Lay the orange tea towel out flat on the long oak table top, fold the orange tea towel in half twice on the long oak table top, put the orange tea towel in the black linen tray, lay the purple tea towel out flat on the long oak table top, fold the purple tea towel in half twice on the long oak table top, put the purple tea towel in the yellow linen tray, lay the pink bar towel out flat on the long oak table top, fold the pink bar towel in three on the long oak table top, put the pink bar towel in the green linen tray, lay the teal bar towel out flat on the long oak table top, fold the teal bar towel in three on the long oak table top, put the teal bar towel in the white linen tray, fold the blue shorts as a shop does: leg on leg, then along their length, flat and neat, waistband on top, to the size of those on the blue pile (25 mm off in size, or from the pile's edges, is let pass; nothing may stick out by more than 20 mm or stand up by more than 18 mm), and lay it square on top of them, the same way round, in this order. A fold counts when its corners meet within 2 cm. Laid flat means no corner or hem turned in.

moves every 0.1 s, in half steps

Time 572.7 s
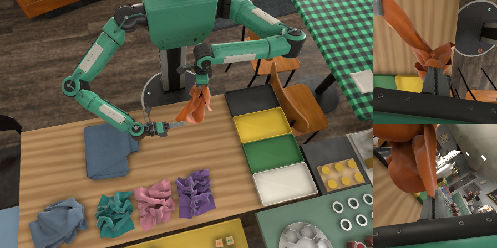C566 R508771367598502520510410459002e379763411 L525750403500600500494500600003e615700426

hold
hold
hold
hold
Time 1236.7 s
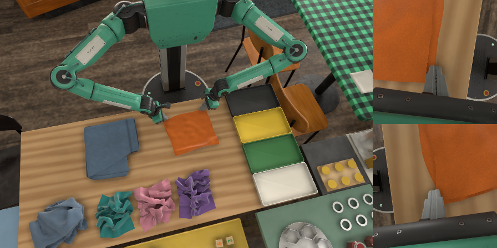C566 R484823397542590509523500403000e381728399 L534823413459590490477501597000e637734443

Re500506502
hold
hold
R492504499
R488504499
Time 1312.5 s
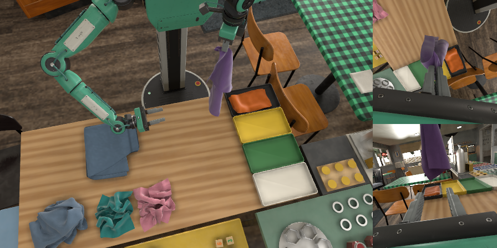C566 R484774380597491523523499403043e372724416 L541675394500600500533500594003e617631448

L502494504500464500500e493488505
L502496504500464500500e493488505
L502496504500464500500e495488506
L502496504500464500500e493490505
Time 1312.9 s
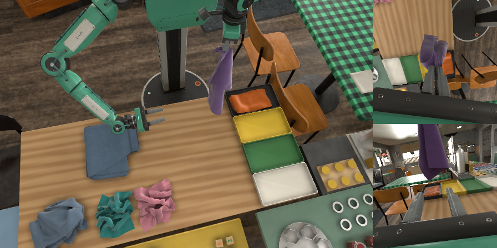C566 R484774380597491523523499403043e372724415 L541674394500600500506500600003e616628450

L502496504500464500500e493490505
L502496502500466500500e493490505
L502496502498466500500
L502498504498466500500
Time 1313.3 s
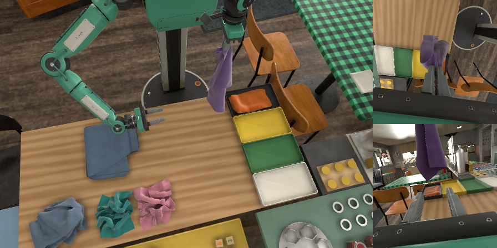C566 R484774380597491523523499403043e372724416 L541674394500600499480501598003e615626452

L504498504500466502500
L504496504500468502500
L504496502500468500500
L502498502500466500500
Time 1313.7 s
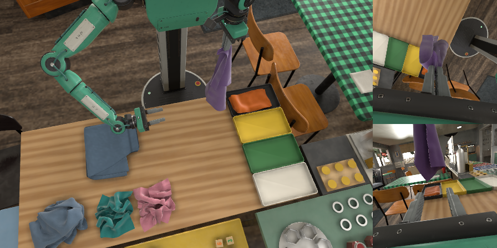C566 R484774380597491523523499403043e372724415 L541673394500600500457500590003e614624453

L500498504500466500500e489486507
L502496504500466500500e489484509
L502496504500466500500e489488507
L502496502500466500500e491490505
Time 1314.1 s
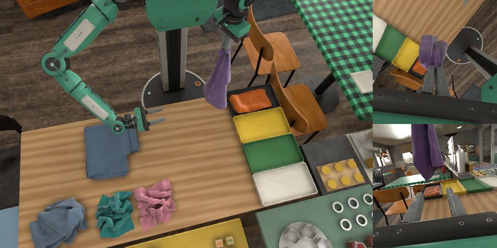C566 R484774380597491523523500403043e372724416 L541673394500600500436500576003e612621455

L502498502500466500500e491490505
L502498504500468500500e491490505
L502496504500468500500e491490507
L502496504500466500500e491488507
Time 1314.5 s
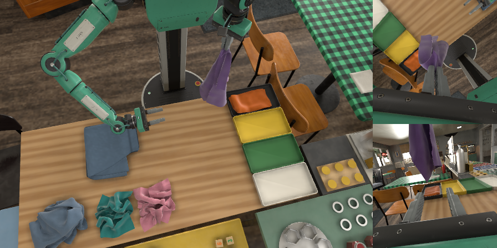C566 R484774380597491523523500403043e372724416 L541673394500600500419500558003e610618457

L502496504500466500500
L504496502500466500500
L502496502498468500500
L502498502500480500500
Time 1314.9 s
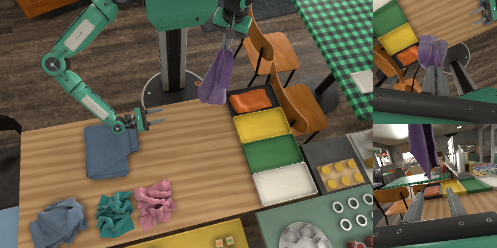C566 R484774380597491523523500403043e372724415 L541673394500600500407500538003e609615459

L502500504500494500500
hold
hold
hold
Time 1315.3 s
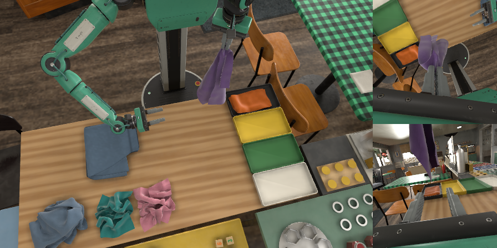C566 R484774380597491523523500403043e372724415 L541673394500600500407500537003e609615459

hold
hold
hold
hold
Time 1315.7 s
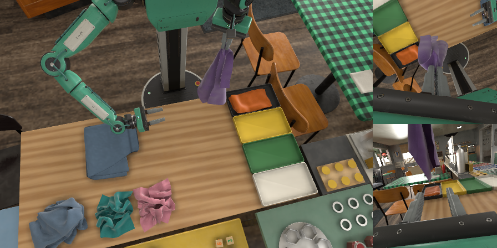C566 R484774380597491523523499403043e372724415 L541673394500600500407500537003e609615459

hold
hold
hold
hold
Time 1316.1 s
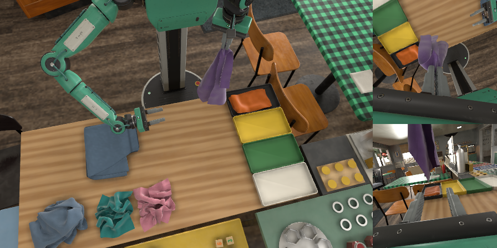C566 R484774380597491523523499403043e372724415 L541673394500600500407500537003e609615459

hold
hold
hold
hold
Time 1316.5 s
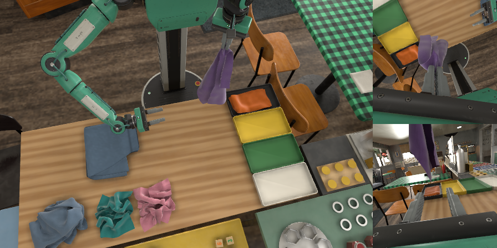C566 R484774380597491523523499403043e372724415 L541673394500600500407500537003e609615459

hold
hold
hold
hold
hold
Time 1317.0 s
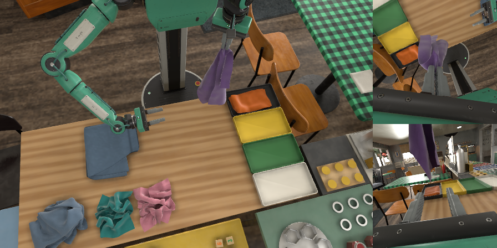C566 R484774380597491523523499403043e372724415 L541673394500600500407500537003e609615459

hold
hold
hold
hold
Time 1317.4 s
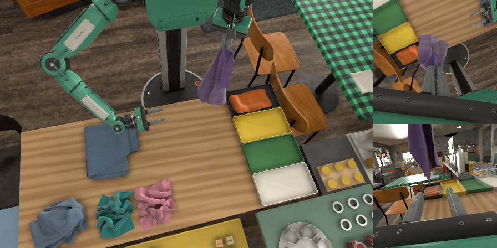C566 R484774380597491523523499403043e372724415 L541673394500600500407500537003e609615459

hold
hold
hold
hold
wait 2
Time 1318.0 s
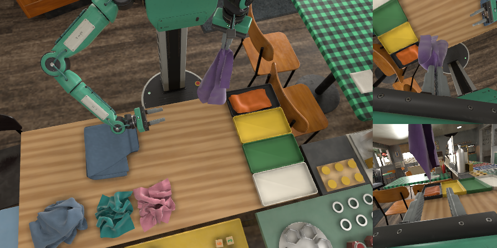C566 R484774380597491523523499403043e372724415 L541673394500600500407500537003e609615459

hold
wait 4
R531492513500506496496
R560488524501514492500
R573486531501516488500 L504498504
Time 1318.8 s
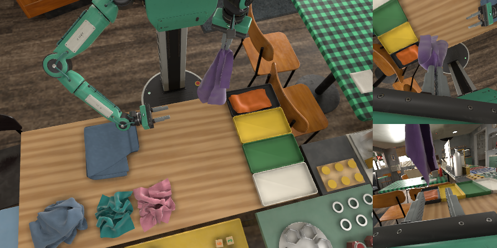C566 R492772383598487517517499401039e373727416 L541673394500600500407500537003e609615459

R571486529501516488500e520540504
R572486527501516488500e524542502
R572486523501516488500e530548505
R572488521501516488500e533554509
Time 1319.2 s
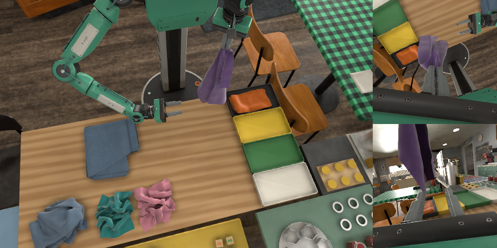C566 R507769388597478505505499400039e377736417 L541673394500600500407500537003e609615459

R568488521501516490500
R559488514501510494500
R552486505500504498500e530538505
R546484501
